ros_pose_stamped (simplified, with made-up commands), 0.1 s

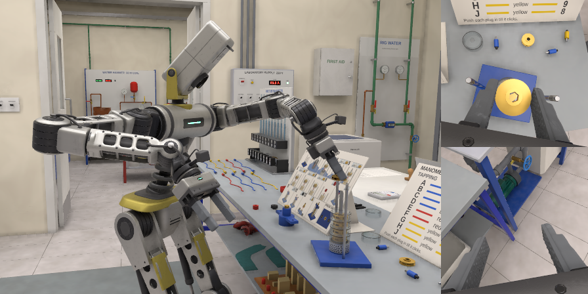R 453 -360 187, 72 1 -69, 1 -100 0, 65. L 615 26 249, 46 25 -85, 48 -88 0, 41. Base. Camera 921 -1100 476, -53 84 -13, 84 54 1
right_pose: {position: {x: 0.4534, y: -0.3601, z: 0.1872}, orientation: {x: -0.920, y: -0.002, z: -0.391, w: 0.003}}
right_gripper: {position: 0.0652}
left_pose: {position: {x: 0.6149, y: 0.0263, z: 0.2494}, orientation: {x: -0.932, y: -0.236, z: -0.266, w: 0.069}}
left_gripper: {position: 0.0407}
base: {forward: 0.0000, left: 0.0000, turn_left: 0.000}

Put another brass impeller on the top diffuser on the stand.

right_pose: {position: {x: 0.4536, y: -0.3598, z: 0.1872}, orientation: {x: -0.920, y: -0.002, z: -0.391, w: 0.003}}
left_pose: {position: {x: 0.6228, y: 0.0307, z: 0.2283}, orientation: {x: -0.932, y: -0.236, z: -0.267, w: 0.068}}
left_gripper: {position: 0.0321}
